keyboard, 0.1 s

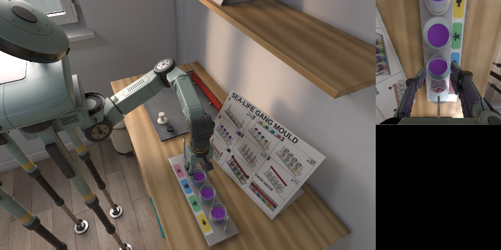R 34 762 494, 0 100 0, -92 0 -39, 55. Base. Camera 853, -1 72 70, 100 1 0

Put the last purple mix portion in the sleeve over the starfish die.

> a1 r11 w3
